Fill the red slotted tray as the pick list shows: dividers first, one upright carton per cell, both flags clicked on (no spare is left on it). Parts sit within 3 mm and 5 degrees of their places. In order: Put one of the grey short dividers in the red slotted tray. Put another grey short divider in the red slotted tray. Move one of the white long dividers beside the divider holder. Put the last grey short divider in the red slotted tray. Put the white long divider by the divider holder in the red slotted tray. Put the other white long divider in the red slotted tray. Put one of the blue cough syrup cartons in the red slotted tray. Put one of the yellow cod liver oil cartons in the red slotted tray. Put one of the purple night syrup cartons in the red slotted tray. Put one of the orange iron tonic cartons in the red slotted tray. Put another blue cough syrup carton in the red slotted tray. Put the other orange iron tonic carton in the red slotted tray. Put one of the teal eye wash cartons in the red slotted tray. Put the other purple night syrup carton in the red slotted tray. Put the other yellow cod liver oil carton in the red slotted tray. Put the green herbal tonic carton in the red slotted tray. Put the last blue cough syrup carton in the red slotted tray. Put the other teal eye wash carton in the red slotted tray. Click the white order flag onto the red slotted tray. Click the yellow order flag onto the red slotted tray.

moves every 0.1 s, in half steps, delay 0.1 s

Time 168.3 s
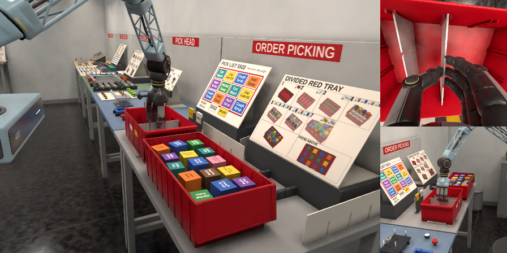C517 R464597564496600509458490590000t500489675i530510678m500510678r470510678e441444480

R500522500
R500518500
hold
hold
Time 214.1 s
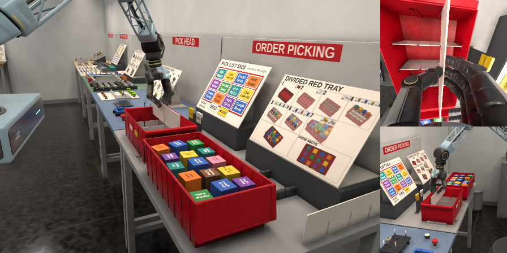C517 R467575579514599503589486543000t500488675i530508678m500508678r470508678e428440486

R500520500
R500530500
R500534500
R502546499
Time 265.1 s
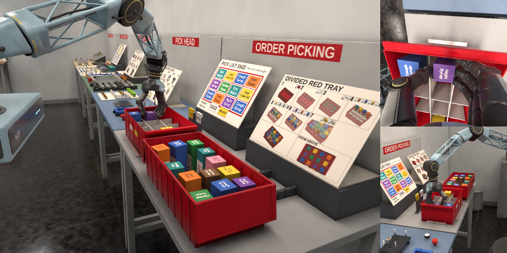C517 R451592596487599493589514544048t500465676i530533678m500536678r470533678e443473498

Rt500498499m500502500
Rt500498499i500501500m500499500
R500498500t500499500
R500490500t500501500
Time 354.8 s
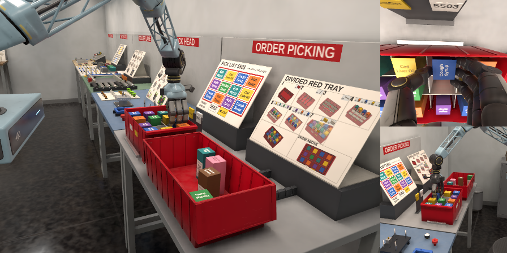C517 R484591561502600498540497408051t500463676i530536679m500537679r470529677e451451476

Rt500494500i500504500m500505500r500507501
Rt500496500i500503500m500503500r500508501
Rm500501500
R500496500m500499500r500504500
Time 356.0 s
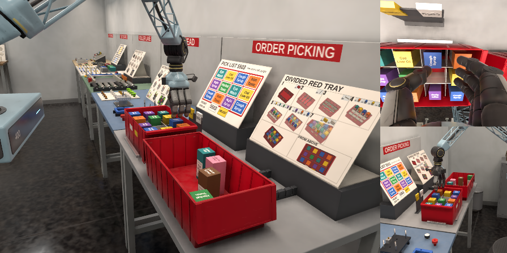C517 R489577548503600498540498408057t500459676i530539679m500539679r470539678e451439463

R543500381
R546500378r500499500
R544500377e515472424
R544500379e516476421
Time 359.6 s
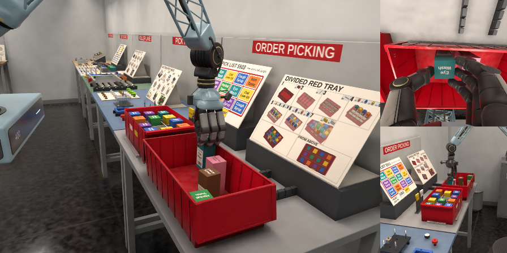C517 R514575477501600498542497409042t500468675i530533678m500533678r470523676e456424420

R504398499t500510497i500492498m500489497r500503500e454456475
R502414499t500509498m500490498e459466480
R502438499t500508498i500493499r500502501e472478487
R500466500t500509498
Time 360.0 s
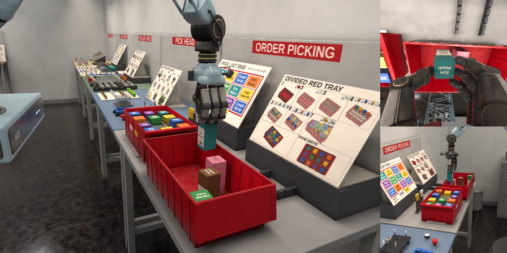C517 R514558477501600498542497409043t500467675i530533678m500533678r470526676e448417416

hold
R502496499
hold
hold
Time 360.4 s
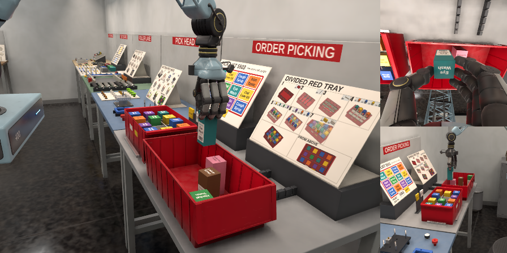C517 R514556477501600497542497409043t500467675i530533678m500533678r470526677e447417416

R490482511t500509498m500491498r500501500
R481468528t500508498
R461466564
R446480591
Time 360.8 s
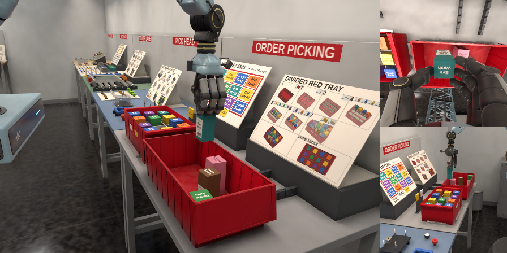C517 R511552483501600498541498409043t500467676i530532678m500533678r470527677e444415418

R434494609e487500553
R428498612498502499500e490504556
R428498610
R428498612
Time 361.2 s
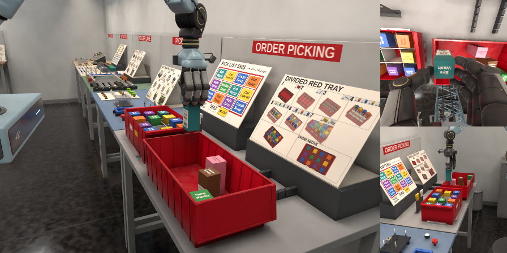C517 R499551502501600496541496409043t500467676i530532678m500533678r470527677e442415427

R428502612
R428502612e494516564
R430502612e496520563
R434502611502502499500e495524566
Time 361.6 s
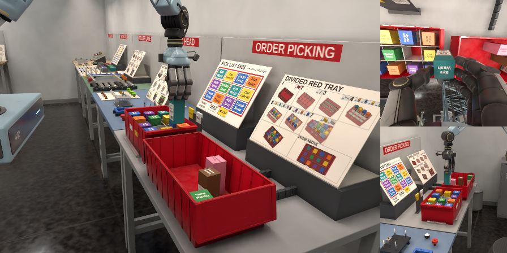C517 R484551525501600496540496409043t500467676i530532678m500533678r470527677e440417440

R434508611e492528570
R435518606e495532574
R444542592e501540574
R455570572e508548570
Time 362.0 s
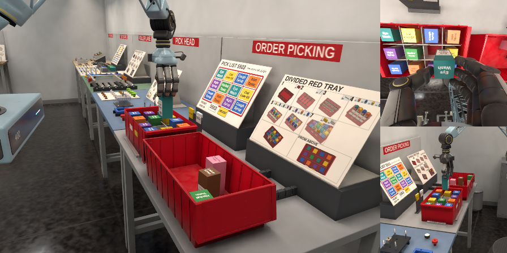C517 R470555549502600496540496408043t500467676i530532678m500533678r470527677e439425458

R473594540e516552560
R491606515e523550548
R502610499e527550538
R503606495e524550537
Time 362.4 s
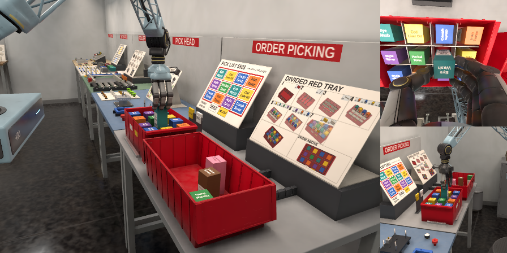C517 R467576554501600496540496408043t500467676i530532678m500533678r470527677e443435469

R501586498e518542530
R499560498e512530522
R501530496e505516511
Re501506504
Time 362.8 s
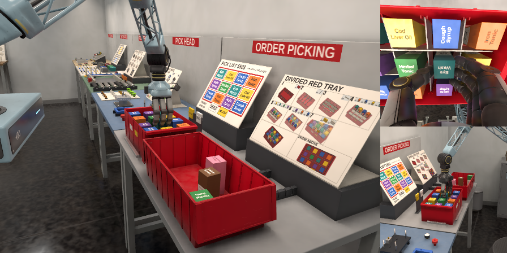C517 R467589554501600496540496408043t500467676i530532678m500533678r470527677e446442473

hold
hold
hold
hold
R499506498498502501500
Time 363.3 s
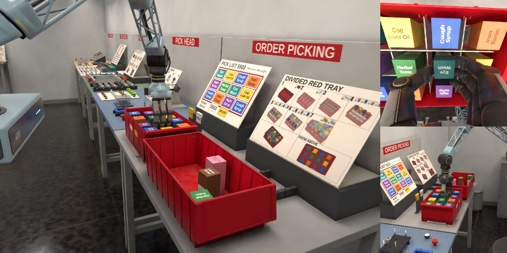C517 R467590554502600497540496408043t500467676i530532678m500533678r470527677e446442473

R498514499
R498518499
R498514499t500507499i500495499m500493499
Rt500502500i500498500m500498500
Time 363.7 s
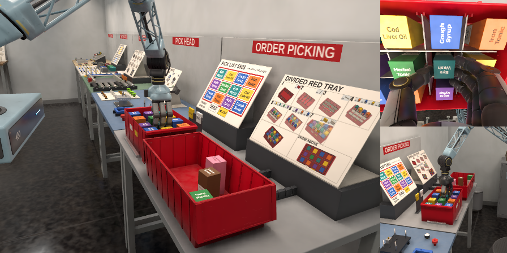C517 R467593554501600496539496408043t500467676i530532678m500533678r470527677e446444475

Rt500499500i500501500m500501500
Rr500501500
Rt500499500i500501500m500501500r500502500
Rt500499500i500501500m500501500
Rt500497500i500503500m500503500r500504500
Rt500496500i500503500
hold
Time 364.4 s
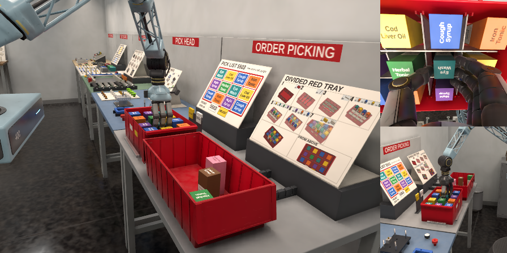C517 R467593554501600496539496408048t500465676i530535679m500536678r470529677e446444475

Rt500498500m500500499r500504501
R500498500i500500499m500499500r500504501
R500484500m500499500
R500468500t500501500i500499500m500498500
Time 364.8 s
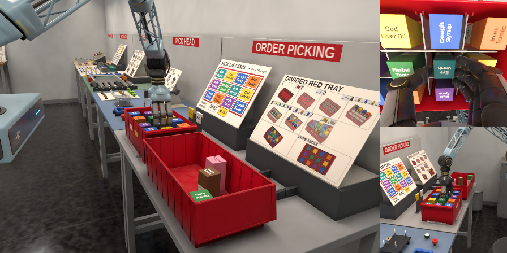C517 R467593554501600496539496408052t500462676i530537678m500537678r470534678e446444475

R500448500500496500500e494476479
R504440501500488500500t500502500i500499500m500498500r500498500e499474473
R521438509500466500500t500504500i500495500m500496500r500497500e511484470
R540446516500446500500i500498500m500498500r500498500
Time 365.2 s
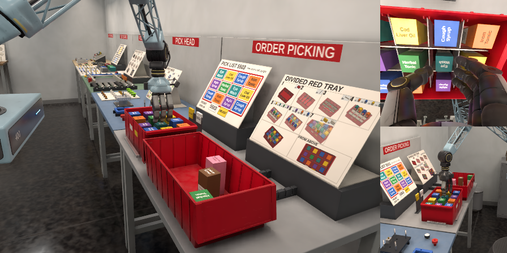C517 R467582554502600496544496410049t500463676i530536678m500535678r470534678e445439471

R557462526501434502500t500511498i500494499m500494499r500494499
R568476531500432500500t500502500i500498500m500498500r500497500
R575490532502432499500t500504500i500495500m500495500r500495500
R573496532502434499500t500503500i500496500m500496500r500496500e550552493
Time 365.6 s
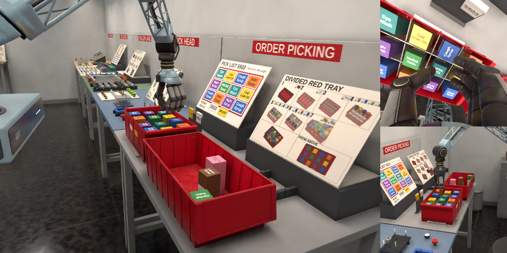C517 R480575560503600498583496444039t500469675i530531678m500530678r470529678e453444467

R575500532501434498500t500503500i500495500m500495500r500496500e552558494
R575500534501432498500t500503500i500499500m500499500r500498500e546560502
R576500536501432498500t500509498i500496499m500496499r500495499e537558507
R575500534499432498500t500501500i500499500m500499500r500499500e532560510
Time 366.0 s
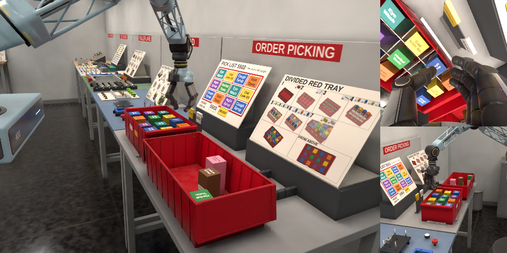C517 R494575566504600500598496482032t500472675i530527678m500527678r470526678e461453466

R575502532499432496500t500504499i500497499m500497499r500498499e532564510
R572502530501434496500t500497502i500500501m500500501r500502501
R559502528501446496500
R545500521501460496500t500497501
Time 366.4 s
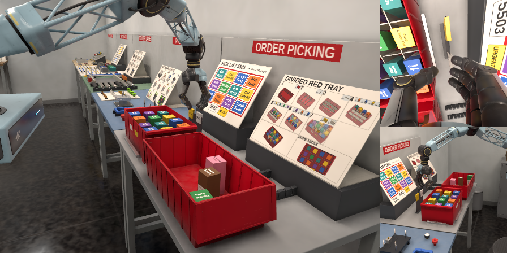C517 R510575573506600502595494531029t500474676i530526678m500525678r470525678e468468469

R524500512501476498500
R509500504
hold
hold
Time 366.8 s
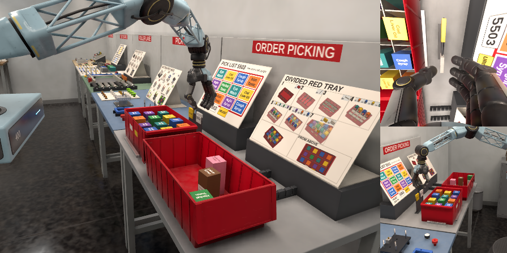C517 R513575575506600503591493541030t500472676i530526678m500525678r470526678e469471470

hold
R500516500
R500530500500498500500
R500538500
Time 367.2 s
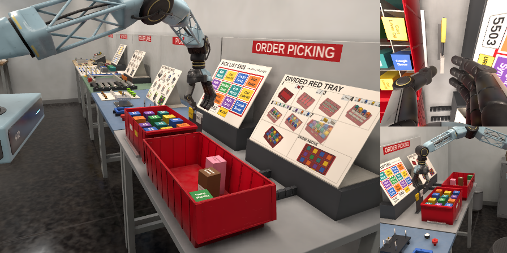C517 R513578575506600503591493541030t500472676i530526678m500525678r470526678e469473471

R499534498
R499528498
R499524498
R500516500
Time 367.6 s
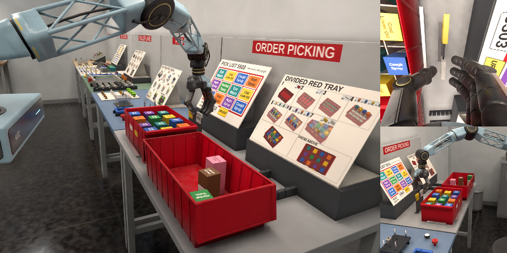C517 R513583575506600503591493542030t500472676i530526678m500525678r470526678e469475471

hold
hold
R500498500t500502500i500498500m500498500r500498500
Rt500505500i500494500m500494500r500494500
Rt500509500i500491500m500491500r500491500
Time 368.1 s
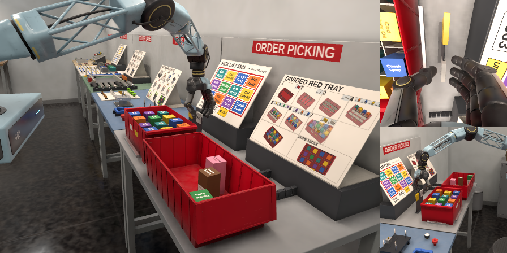C517 R513585575506600503591493542029t500473676i530525678m500525678r470525678e469476472

Rt500510500i500494500m500494500r500494500
Rt500505500i500494500m500494500r500494500
Rt500505500i500495500m500496500r500495500
Rt500505498i500496499m500496499r500496499
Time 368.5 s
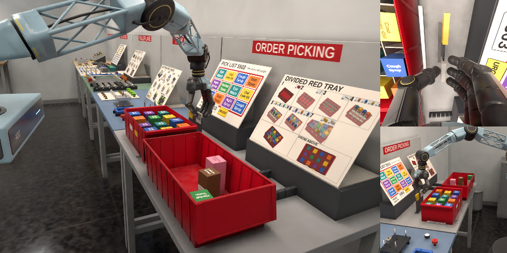C517 R513585575506600503591493542012t500481676i530517678m500517678r470517678e469476472

Rt500501500i500498500m500498500r500498500
R500498500t500501500i500499500r500499500
R499488498m500499500
R499474498t500503499i500498499m500498499r500498499
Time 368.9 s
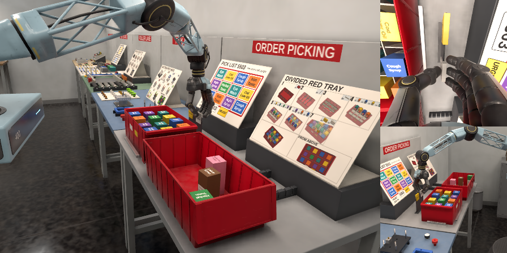C517 R513585575506600503591493542009t500483676i530514678m500515679r470514678e469475471

R499462498t500506498i500497499m500496499r500497499e500486494
R500456500t500504498i500498499m500497499r500498499e498484492
R500454500e496480493
R499456498t500503499e495480495
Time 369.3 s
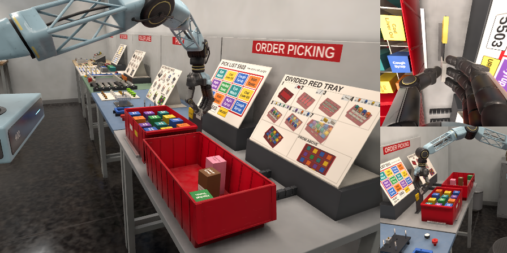C517 R513577575506600503591493542007t500484675i530513678m500514678r470513678e469471470

R498472499t500502499
R500490500t500503499
hold
hold
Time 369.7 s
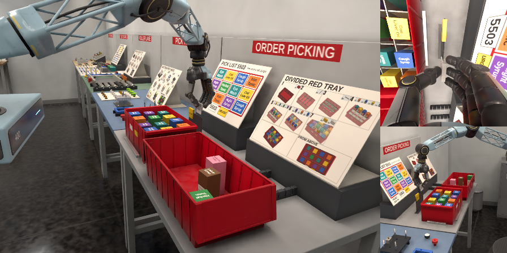C517 R513573575506600503591493542007t500484675i530513678m500514678r470513678e468470469

hold
R485482498
R465468495
R429466488499498498500
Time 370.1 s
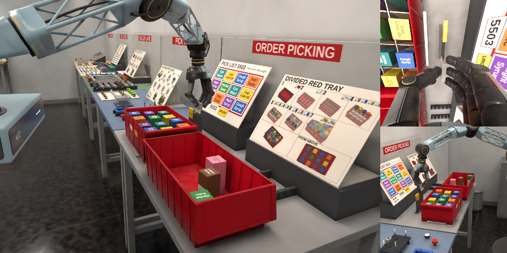C517 R510570575506600503591493542007t500484675i530513678m500514678r470513678e467466468

R398482482e479434477
R377494483e475434478
R373498482e471438483
R374500478e464440489
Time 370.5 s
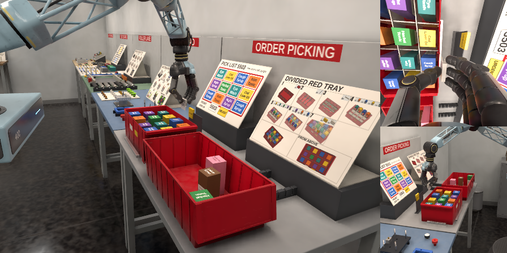C517 R488568571508600503590492542007t500484675i530513678m500514678r470513678e462453464

R372498476e462442489
R371498474501500502500e461446492
R374498476e458450497
R376498479e457456501
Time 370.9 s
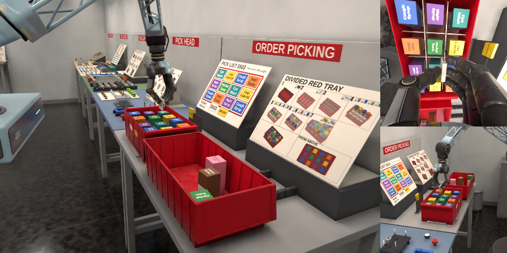C517 R465568567508600504590491542007t500484675i530513678m500514678r470513678e456444463

R379498482500498500500e456462507
R380506484e458470513
R389514486e461478519
R419524491
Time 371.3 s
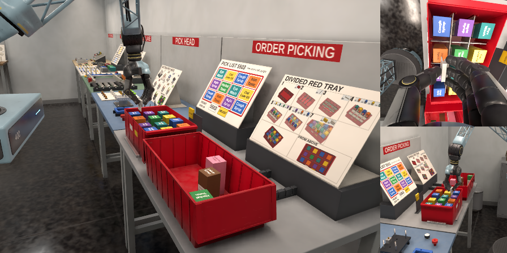C517 R438569563509600504590491543007t500484675i530513678m500514678r470513678e444434465

R455528493
R484522496
hold
hold
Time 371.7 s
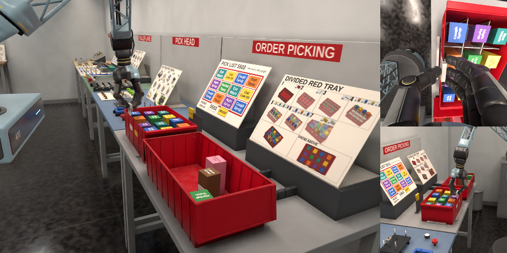C517 R432573562508600504590491543007t500484675i530513678m500514678r470513678e443435468

hold
R499510498501498498500
R497520497501496496500
R495526497
R498522499
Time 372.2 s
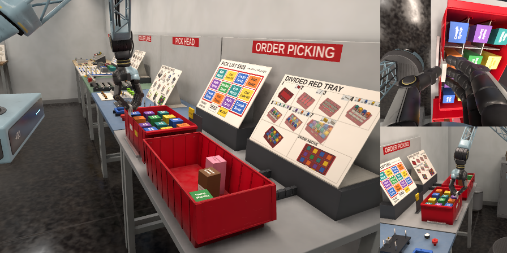C517 R432575562509599504589490544007t500484675i530513678m500514678r470513678e442435469

R504518499
R504512501t500505498i500498499m500496498
R502512501t500513495i500494498m500492497r500494498
R502514501t500520490i500490496m500488495r500490496
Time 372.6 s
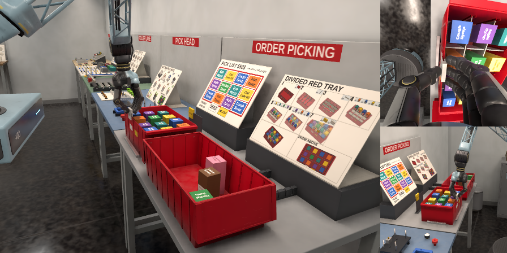C517 R432579562510599504589489545007t500484675i530513678m500514678r470513678e442437471

R502518499t500523489i500489496m500486495r500488496
R500520500501500498500m500486494e505512509
R499526498t500521490r500489496e505514511
R499532498i500489496m500487495r500488495e505516511
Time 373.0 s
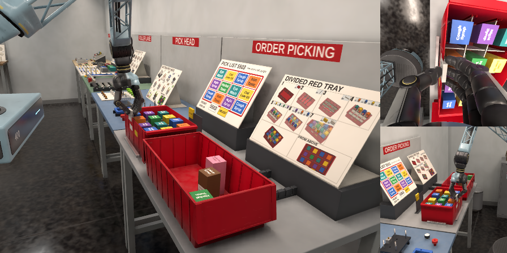C517 R432580562511599505589488545004t500487674i530511677m500514678r470512677e443438472

R502536499e506518513
R502538499e506520515
R502512499e502506508
Re502506506
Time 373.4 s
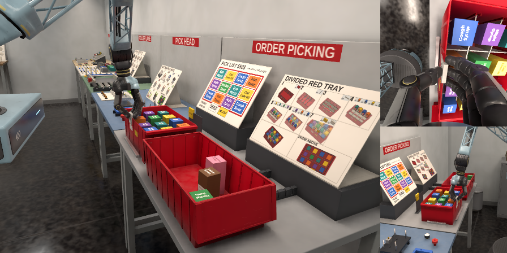C517 R432585562511599505589488545004t500487674i530511677m500515678r470512677e443440474

R504506499
R503502497t500515493i500492496m500489496r500491496
R503500497t500505498i500497499m500496499r500497499
R501496498t500499500i500501500m500501500r500501500
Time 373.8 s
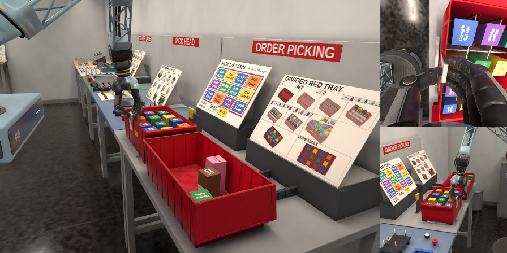C517 R432585562511599505589488545004t500487674i530512677m500515678r470512677e443440474

hold
R501496498
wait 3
Rt500499501m500498499
hold
R503496497
R501492498t500501500
R501490498m500499500
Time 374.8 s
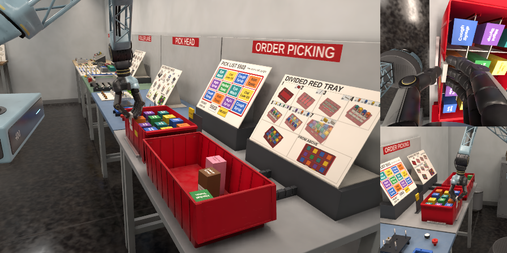C517 R432584562511599505589488545009t500484675i530514678m500516678r470514678e443439473

R499490498
R499490498
R499490498
R499492498
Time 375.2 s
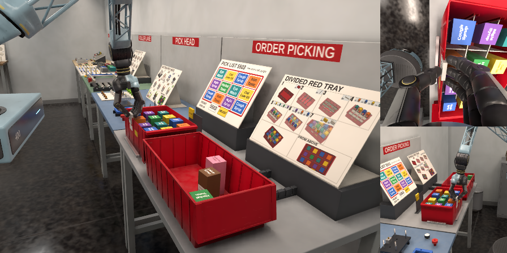C517 R432583562511599505589488545009t500484675i530514678m500516678r470514678e442438473

Rr500499500
Ri500497499
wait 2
Ri500499500
Rt500501500i500501500m500500501r500500499
Rt500499500m500501500r500501500
Ri500501500m500501500
Rt500498500i500501500m500502499r500502500
Rt500498500i500501500r500502500
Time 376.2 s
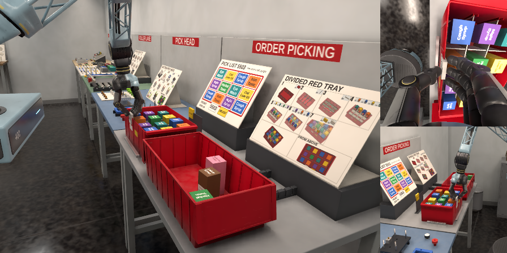C517 R432582562511599505589488545011t500483675i530516679m500517678r470515678e442438472

Rt500494500i500506500m500505500r500506500
Rt500493500i500506499m500505500r500507500
hold
hold
Ri500501500
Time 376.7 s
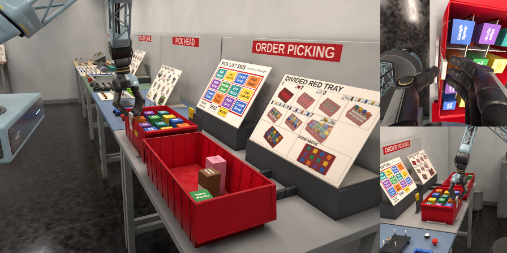C517 R432582562511599505589488545022t500477675i530522678m500522678r470521678e442438472

hold
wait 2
R500492500
R500480500
R502460501
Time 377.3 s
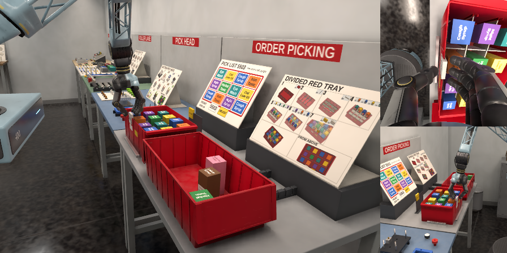C517 R432581562511599505589488545024t500476675i530522678m500523678r470522678e442438472

R507440502
R529438515499502502500t500498500i500502500m500501500r500502500e510488475
R566454532e529516486
R602478547499502502500t500497500i500503500m500502500r500503500e544542501
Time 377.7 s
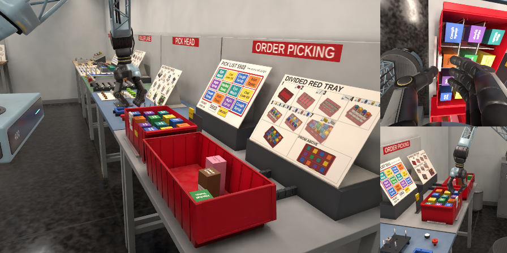C517 R436570564510599505589489544025t500475675i530523678m500523678r470523678e442434468

R616494556499502502500m500502500e547554512
R618498555m500502500e546562519
R620500553500502500500e541564520
R620502553500502500500e535566524
